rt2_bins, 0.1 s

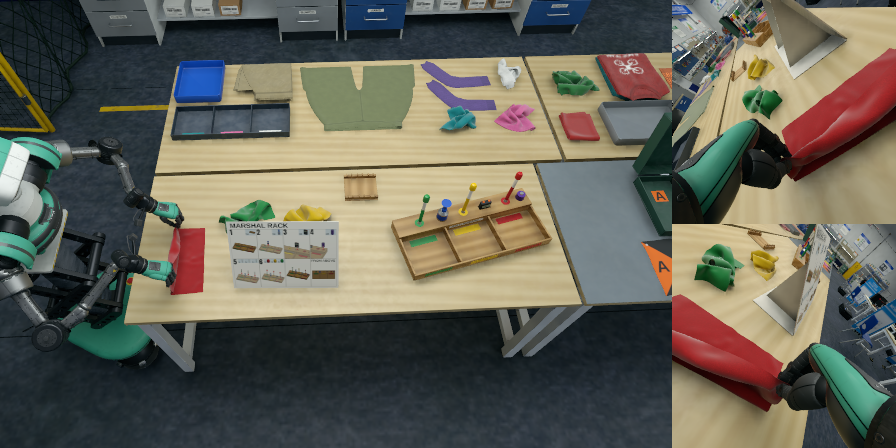R 502 -185 100, 0 0 -100, 100 1 0, 0, tips 14 45 123, 21 52 126, 3 46 125, -12 47 122, -28 49 110. L 492 76 60, 0 0 -100, -100 -1 0, 0, tips 14 -44 122, 19 -56 126, 3 -52 124, -12 -49 122, -28 -50 109. Base. Camera 1069 -1027 1725, 5 53 -84, 100 -9 0

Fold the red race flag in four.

0 130 128 126 128 128 128 255 128 128 128 128 128 128 128 128 128 128 128 128 128 128 128 129 128 128 128 124 128 255 128 128 128 128 128 128 128 128 128 128 128 128 128 128 128 128 128 128
